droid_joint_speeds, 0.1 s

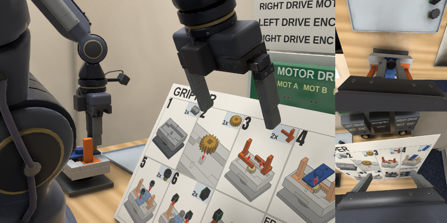R joints -4 -14 3 130 -30 44 22, 352 -240 272, 42 0 -91, -1 -100 0, 110. L joints 2 24 -2 120 -31 39 18, 378 235 106, 0 0 -100, -8 -100 0, 24. Torso joints 532. Base. Camera -29 -571 379, 61 76 -22, 79 -62 1

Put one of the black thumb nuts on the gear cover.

[0.00, 0.00, 0.00, 0.00, 0.00, 0.00, 0.00, 0.00, 0.00, 0.03, -0.01, 0.00, -0.01, -0.03, 0.01, 1.00, 0.000, 0.000, 0.000, 0.00]
